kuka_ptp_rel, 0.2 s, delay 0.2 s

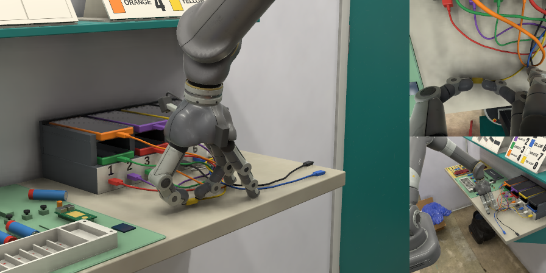R joints -65 50 -36 97 -138 -40 -57, 565 348 14, 21 -4 -98, -11 -99 2, 16, tips 0 -21 158, 30 109 169, 0 18 160, -30 112 167. Torso joints 780. Camera -204 1061 352, 70 -68 -22, -70 -72 -1

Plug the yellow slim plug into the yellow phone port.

PTP_REL {A1 -0.54, A2 -2.41, A3 1.53, A4 3.41, A5 -1.25, A6 3.09, A7 -5.98}
GRIP(1.6)
SET_ring({ring_x 0.0, ring_y -1.0, ring_z 0.6})
